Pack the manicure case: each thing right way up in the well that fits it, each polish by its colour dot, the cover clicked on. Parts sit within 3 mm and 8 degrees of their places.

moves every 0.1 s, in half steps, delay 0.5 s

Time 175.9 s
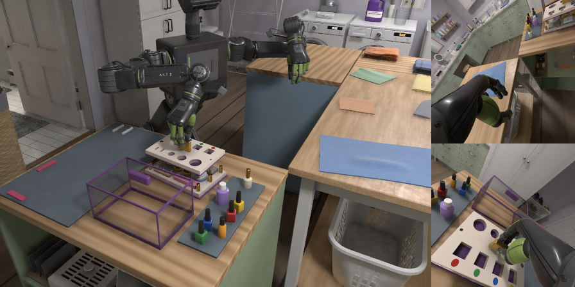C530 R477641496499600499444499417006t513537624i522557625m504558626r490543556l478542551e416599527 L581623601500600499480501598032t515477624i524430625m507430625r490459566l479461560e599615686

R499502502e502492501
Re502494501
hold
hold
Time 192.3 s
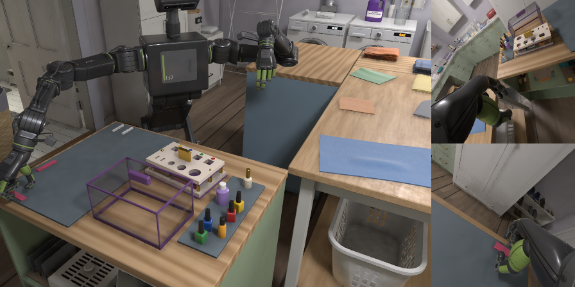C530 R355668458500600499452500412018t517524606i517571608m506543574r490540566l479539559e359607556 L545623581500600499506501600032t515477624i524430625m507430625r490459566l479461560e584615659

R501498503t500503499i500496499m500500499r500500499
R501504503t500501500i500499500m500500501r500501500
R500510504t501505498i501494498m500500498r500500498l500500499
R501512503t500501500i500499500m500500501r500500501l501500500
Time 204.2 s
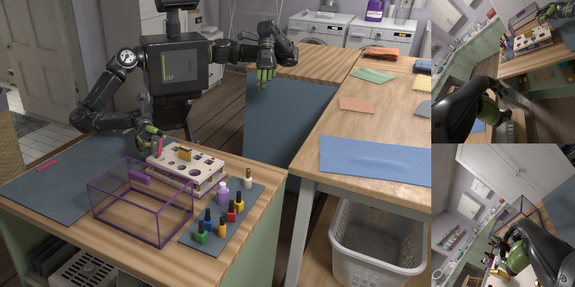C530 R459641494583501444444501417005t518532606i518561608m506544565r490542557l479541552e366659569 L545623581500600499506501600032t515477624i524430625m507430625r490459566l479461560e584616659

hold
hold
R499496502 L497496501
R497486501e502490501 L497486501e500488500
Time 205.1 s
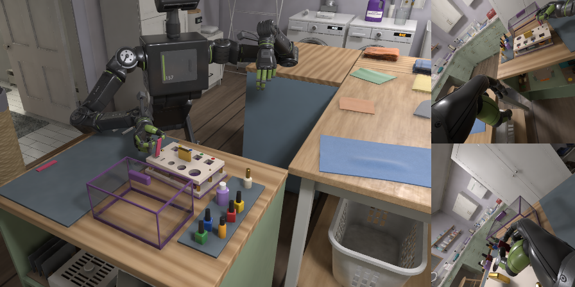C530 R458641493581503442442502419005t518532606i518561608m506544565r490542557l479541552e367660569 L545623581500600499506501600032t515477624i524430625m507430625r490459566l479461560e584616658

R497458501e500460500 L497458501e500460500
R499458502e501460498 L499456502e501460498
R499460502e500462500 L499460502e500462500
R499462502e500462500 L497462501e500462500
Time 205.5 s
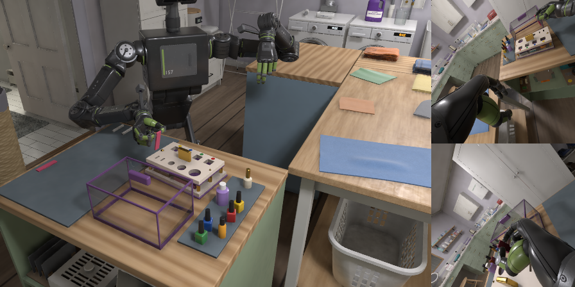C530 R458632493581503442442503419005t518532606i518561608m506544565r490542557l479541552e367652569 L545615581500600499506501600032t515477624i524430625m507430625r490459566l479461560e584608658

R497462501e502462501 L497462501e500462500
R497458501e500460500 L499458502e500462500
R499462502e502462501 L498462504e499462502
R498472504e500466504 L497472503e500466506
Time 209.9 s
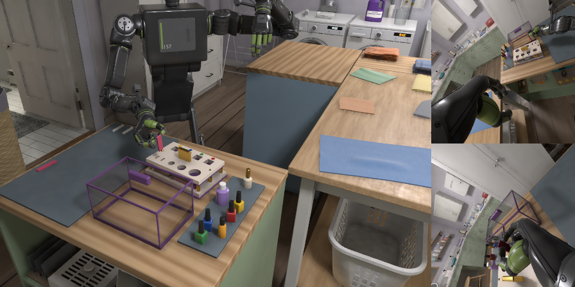C530 R459637489578502438440530426005t518532606i518561608m506544565r490542557l479541552e391646596 L540593593500600499511501599032t515477624i524430625m507430625r490459566l479461560e583585668

hold
hold
R498498504497500501500
R500500504493500501500
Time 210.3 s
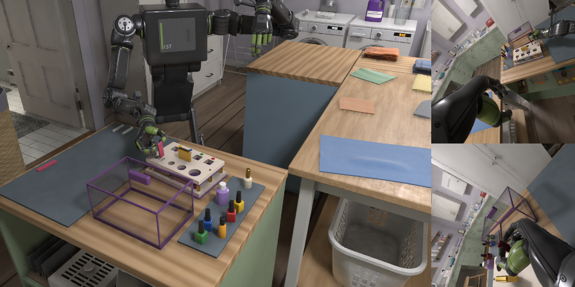C530 R459642489578502438441531426005t518532606i518561608m506544565r490542557l479541552e393648597 L540593593500600499511501599032t515477624i524430625m507430625r490459566l479461560e583585668

R502502505490500503500e524512516
R504502506489498506500e525514519
R504502506491498507500e518510514
R501504507491498507500
R500502506489498506500
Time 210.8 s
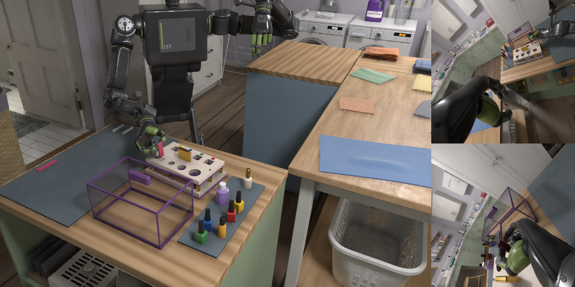C530 R460642489578502438440530425005t518532606i518561608m506544565r490542557l479541552e393648597 L540593593500600499511501599032t515477624i524430625m507430625r490459566l479461560e583585668

R500502506490498504500
R500502504491498505500
R500502504493498506500
R500502504494498504500
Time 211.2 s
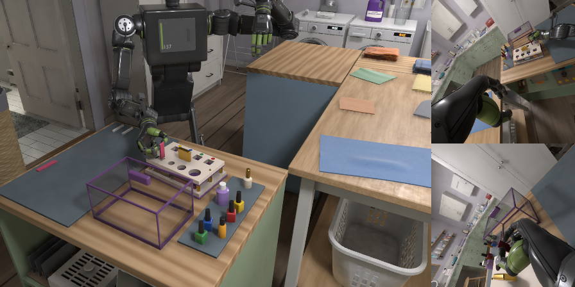C530 R461643490579501439440521423005t518532606i518561608m506544565r490542557l479541552e397650601 L540593593500600499511501599032t515477624i524430625m507430625r490459566l479461560e583585668

R498502506495498502500
R496498500500500500500
hold
hold
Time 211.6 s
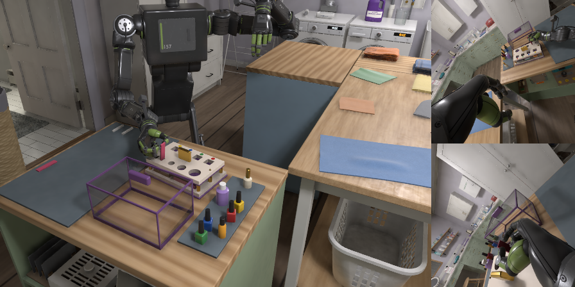C530 R461643491580500440441513420005t518532606i518561608m506544565r490542557l479541552e398652603 L540593593500600499511501599032t515477624i524430625m507430625r490459566l479461560e583585668

hold
hold
hold
R499496502497500501500
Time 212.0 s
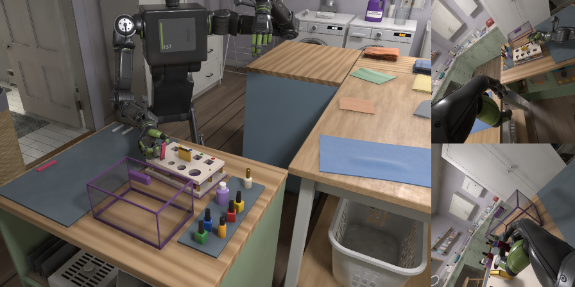C530 R461644491581500441441510420005t518532606i518561608m506544565r490542557l479541552e399652604 L540593593500600499511501599032t515477624i524430625m507430625r490459566l479461560e583585668

R499496502495500502500
R501498503
R499498502497500501500
hold
R499498502497498501500
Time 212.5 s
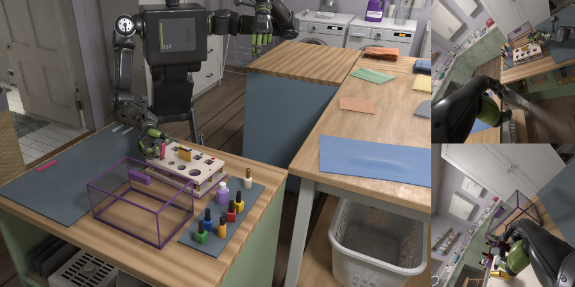C530 R461644491581500441441510420005t518532606i518561608m506544565r490542557l479541552e399652604 L540593593500600499511501599032t515477624i524430625m507430625r490459566l479461560e583585668

hold
R498500504497500501500
R498500504497500503500
R497498501500500500500
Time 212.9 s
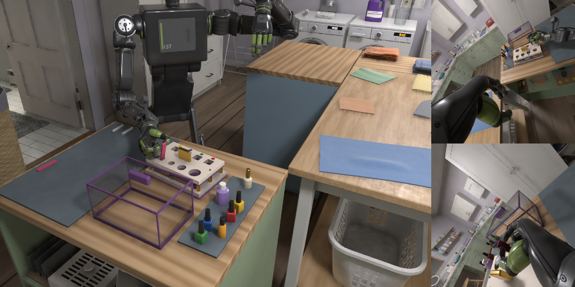C530 R462643491581500441441507420005t518532606i518561608m506544565r490542557l479541552e400653604 L540593593500600499511501599032t515477624i524430625m507430625r490459566l479461560e583585668

hold
R497498501500500500500
hold
hold
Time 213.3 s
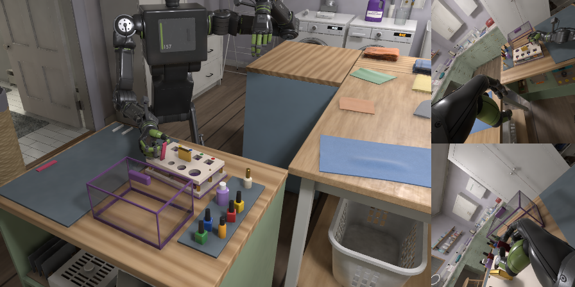C530 R462644492581499441441505419005t518532606i518561608m506544565r490542557l479541552e401653605 L540593593500600499511501599032t515477624i524430625m507430625r490459566l479461560e583585668

hold
hold
R497496503
hold
hold
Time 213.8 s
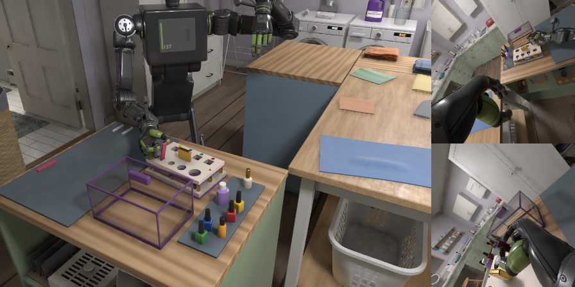C530 R462644492581500441441505419005t518532606i518561608m506544565r490542557l479541552e401653605 L540593593500600499511501599032t515477624i524430625m507430625r490459566l479461560e583585668

R499496502
hold
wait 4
R499500502
hold
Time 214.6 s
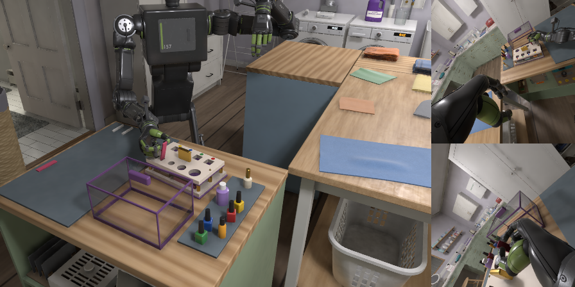C530 R462643492581500441441505419005t518532606i518561608m506544565r490542557l479541552e401653605 L540593593500600499511501599032t515477624i524430625m507430625r490459566l479461560e583585668

R497502503
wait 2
R497500501
hold
R497500503t501504498
R495500502
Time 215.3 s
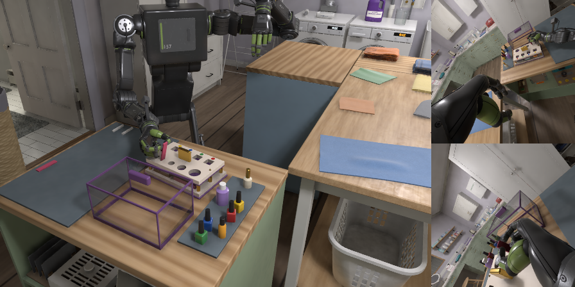C530 R463644492581500441441505419005t518532606i518561608m506544565r490542557l479541552e401653605 L540593593500600499511501599032t515477624i524430625m507430625r490459566l479461560e583585668

hold
hold
hold
hold
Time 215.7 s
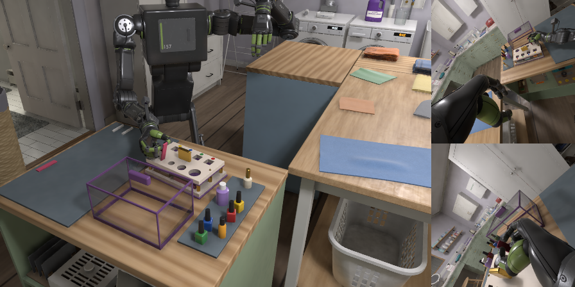C530 R463644492581500441442505419005t518532606i518561608m506544565r490542557l479541552e401653606 L540593593500600499511501599032t515477624i524430625m507430625r490459566l479461560e583585668

hold
R497498503499500502500
R494498504500500504500
R493498506502498505500
R493500506504498506500
R491500505503500508500
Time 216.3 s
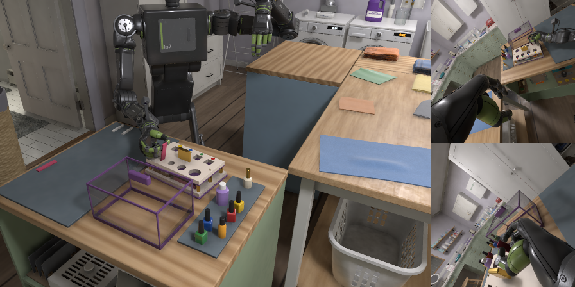C530 R462644492581500441441505419005t518532606i518561608m506544565r490542557l479541552e401653606 L540593593500600499511501599032t515477624i524430625m507430625r490459566l479461560e583585668

R493498506501500507500
R493500506501500507500
R491502505502500505500
R491500505502500505500
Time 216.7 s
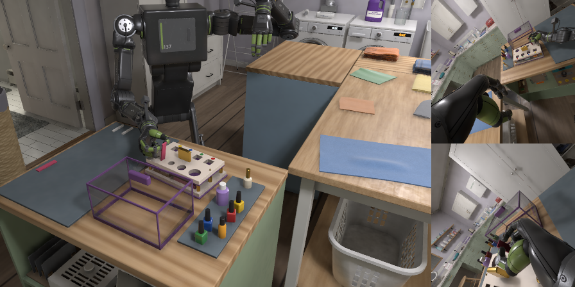C530 R461645493581503442442504419005t519532606i518561608m506544565r490542557l479541552e398653605 L540593593500600499511501599032t515477624i524430625m507430625r490459566l479461560e583585668

R493500506502500505500
R494500504502500505500
R494500504
hold
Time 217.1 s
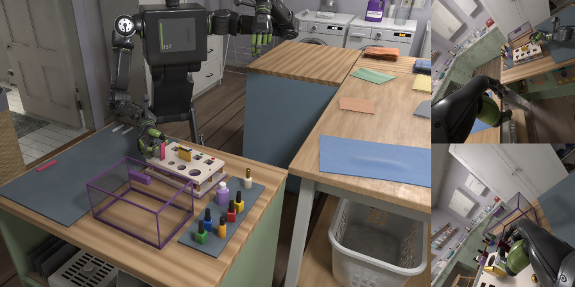C530 R460646494581509442441502419005t519533606i518561608m506544565r490542557l479541552e394652604 L540593593500600499511501599032t515477624i524430625m507430625r490459566l479461560e583585668

hold
hold
R497498501499500502500
R497498503500500504500
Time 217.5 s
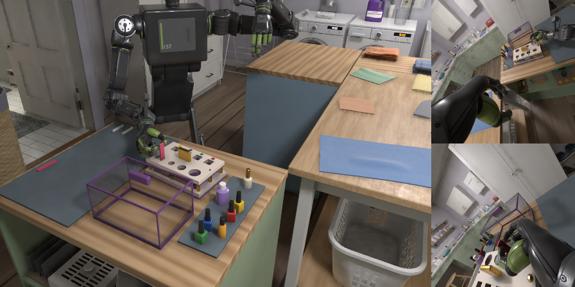C530 R459646495580513442441501419005t519533606i518560607m506544565r490542557l479541552e391651603 L540593593500600499511501599032t515477624i524430625m507430625r490459566l479461560e583585668

Rt499502500i500498500l500501500
R499500502501500503500
R497498501500500500500t499502502i500497502m500499510r500498509l501498507
hold
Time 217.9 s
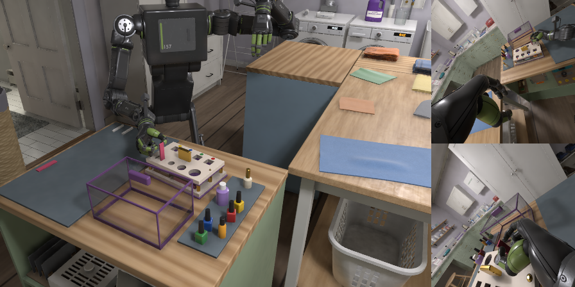C530 R459646495580513442441501419004t519533606i519560607m506544565r490542557l479541552e391651603 L540593593500600499511501599032t515477624i524430625m507430625r490459566l479461560e583585668

Rt499503501i500496501
Rt500504500i501496500l500500502
Rt500504500
Rt500504500i500498500
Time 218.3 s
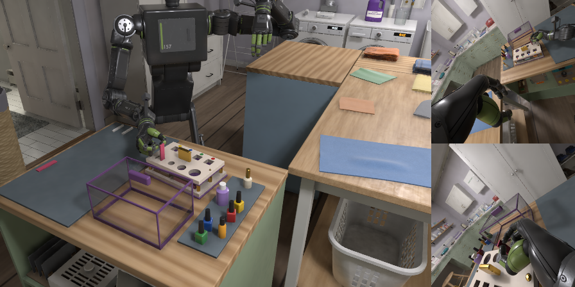C530 R459647495580516442441500419000t518537605i519556606m506544565r490542557l478541552e390651603 L540593593500600499511501599032t515477624i524430625m507430625r490459566l479461560e583585668

Rt500502498i500497498m500500499r500500499
R497498503t501504497i501495497m500500497r500500497l500500497
hold
R495498502m500500497r500500497l501500497
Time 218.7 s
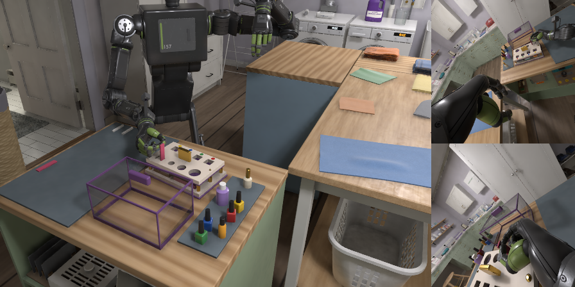C530 R459646495580515442441500419000t518540607i519553608m507543574r490540566l479539559e390651603 L540593593500600499511501599032t515477624i524430625m507430625r490459566l479461560e583585668

R495498502t500504498m500500497r500500497l501501498
R494498504m500500497l501501498
R493496506m500500497r500500497l500500498
R491494507l500500498
R488492508t500501499i499499499m500500501r500500501l500500501
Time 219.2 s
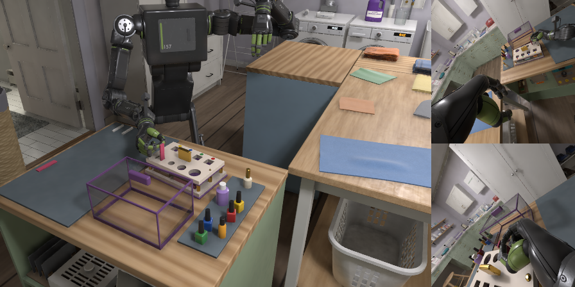C530 R459646495580515442441500419000t518541606i520552608m507543572r490541564l479539557e390651603 L540593593500600499511501599032t515477624i524430625m507430625r490459566l479461560e583585668

R485490511t500495500i499505500m500500505r500500504l500500504
R481486514t500489500i498512500m500500506l500499503
R479484515t500493500i499509500r500500504
R476482516t500490502i498511500l500500502
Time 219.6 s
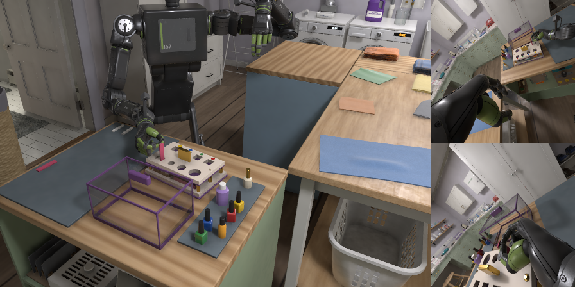C530 R458646496580515442441500419000t517541606i520551608m507543568r490541561l479540555e389651604 L540593593500600499511501599032t515477624i524430625m507430625r490459566l479461560e583585668

R477482514r500500502l500500502
R485484511t500495501
R491490507t500498499l500500501
hold
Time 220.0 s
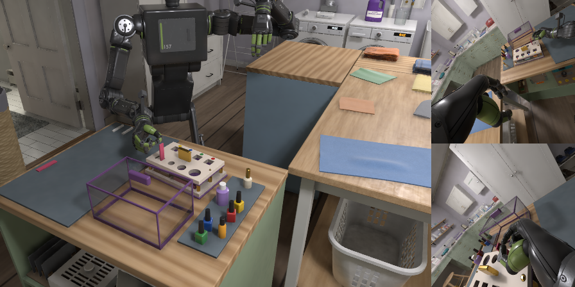C530 R455644498580515442441500419000t517536606i519556608m507543572r490540563l479539557e385651605 L540593593500600499511501599032t515477624i524430625m507430625r490459566l479461560e583585668

hold
hold
R494496504499498502500
R490494504500496504500
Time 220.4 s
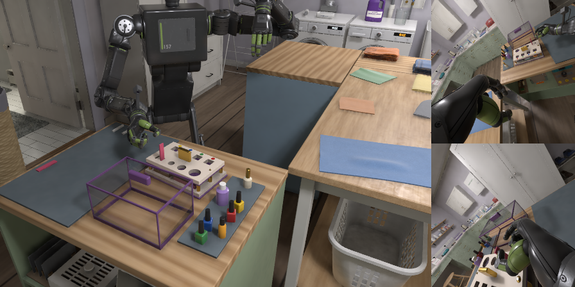C530 R451641501580515442441500419013t517527608i517567608m507543574r490540566l479539559e380650606 L540593593500600499511501599032t515477624i524430625m507430625r490459566l479461560e583585668

R482492506503494508500
R475488507504492510500
R468486509507488514500
R464484513508484516500e416436472
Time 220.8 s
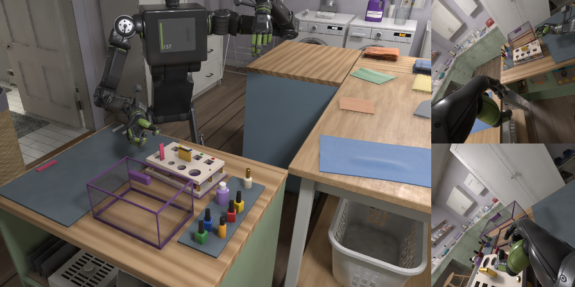C530 R451641501580515442442500419014t517527606i517567608m507543574r490540566l479539559e380650606 L540593593500600499511501599032t515477624i524430625m507430625r490459566l479461560e583585668

R455482514509482521500e408418471
R450482516510480523500
R450480516511478526500
R449478518511478526500
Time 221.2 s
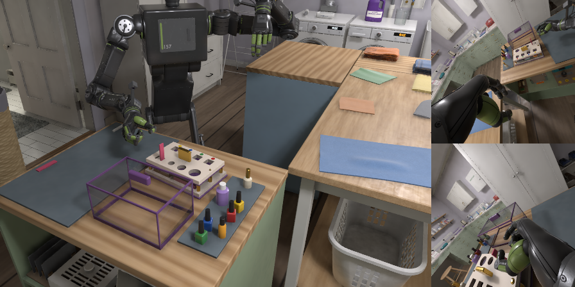C530 R447640502582522447446498416014t517526606i517567608m507543574r490540566l479539559e372646604 L540593593500600499511501599032t515477624i524430625m507430625r490459566l479461560e583585668

R449478518509478525500
R449480518509478525500
R448484516509478525500
R450488512509478525500
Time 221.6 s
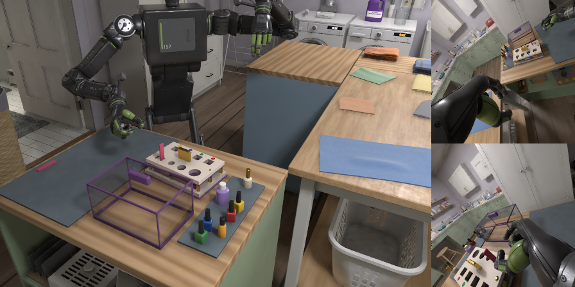C530 R437637506583539461459497409014t517526606i517567608m507543574r490540566l479539559e353630598 L540593593500600499511501599032t515477624i524430625m507430625r490459566l479461560e583585668

R449494507505478526500
R450500505501476524500
R452508502499474523500
R453512498495474522500
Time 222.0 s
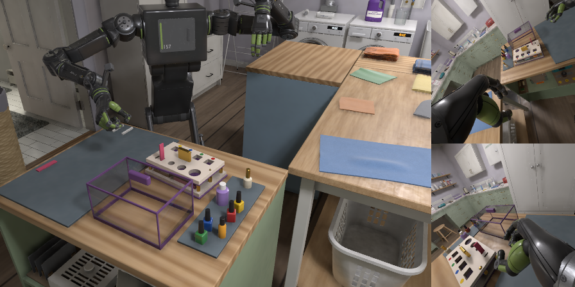C530 R426634510579557477474497403014t517526606i517567608m507543574r490540566l479539559e340608597 L540593593500600499511501599032t515477624i524430625m507430625r490459566l479461560e583585668

R453514498493474521500
R451514497493474523500
R451512497493472523500
R451514497493472521500
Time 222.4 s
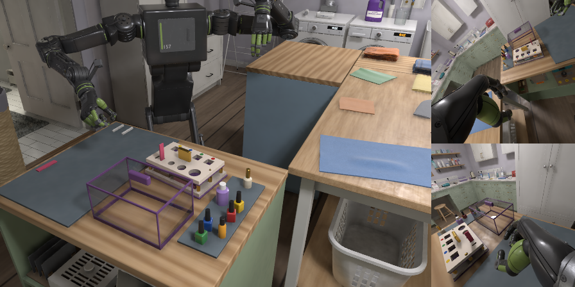C530 R414634511569572491492496400014t517526606i517567608m507543574r490540566l479539559e334596599 L540593593500600499511501599032t515477624i524430625m507430625r490459566l479461560e583585668

R453514498493474521500
R453514498493474523500t500501500i500499500
R453512498493474523500
R452512500493474521500
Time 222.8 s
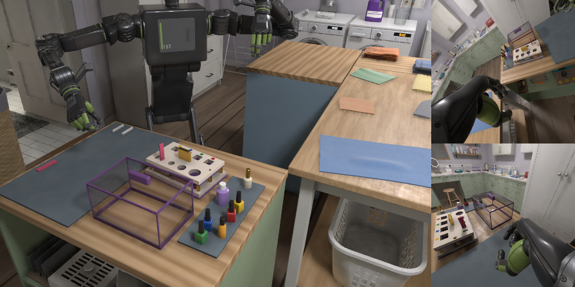C530 R403638510557582500512492401014t517526606i517567608m507543574r490540566l479539559e333594600 L540593593500600499511501599032t515477624i524430625m507430625r490459566l479461560e583585668

R454514501493474521500
R454516501493474523500
R454514501493474523500
R452516500493474521500
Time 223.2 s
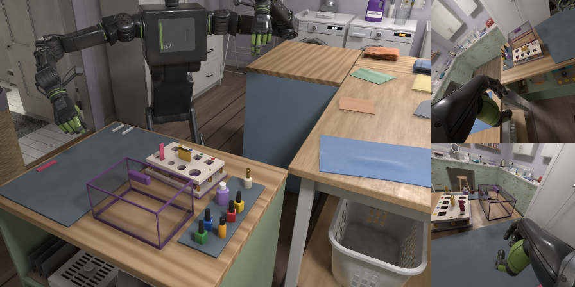C530 R392642510542590506533491406014t517527606i517567608m507543574r490540566l479539559e334595599 L540593593500600499511501599032t515477624i524430625m507430625r490459566l479461560e583585668

R452522500492474520500
R452530500492472520500
R454542501493472517500e513510484
R457554500492472514500
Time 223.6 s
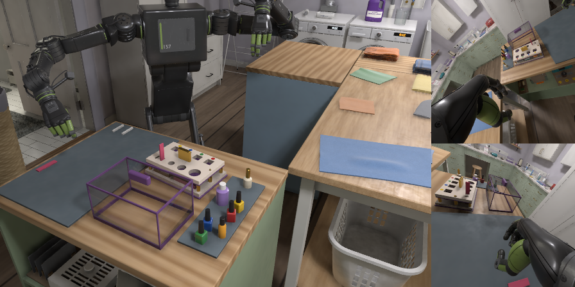C530 R381646509525596508553493415013t517527606i517567608m507543574r490540566l479539559e335596597 L540593593500600499511501599032t515477624i524430625m507430625r490459566l479461560e583585668

R461560499492474510500
R468558500493476506500
R476548501493480506500
R481538503494484504500
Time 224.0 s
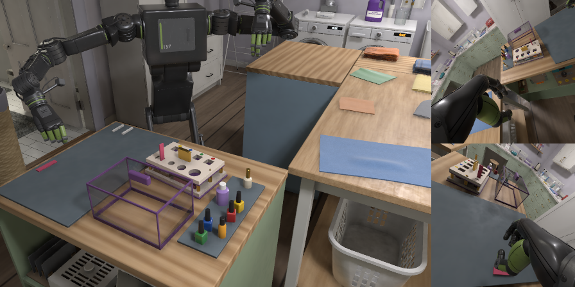C530 R369652508509599506570498428013t517527606i517567608m507543574r490540566l479539559e337598595 L540593593500600499511501599032t515477624i524430625m507430625r490459566l479461560e583585668

R486524503497490503500
R490514503499494502500
R497506501499496502500
hold
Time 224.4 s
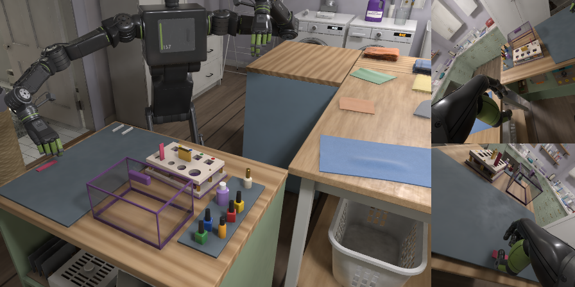C530 R361665508502600502582499443013t517527606i517567608m507543574r490540566l479539559e341602592 L539593593500600499511501599032t515477624i524430625m507430625r490459566l479461560e583586668

hold
hold
hold
hold
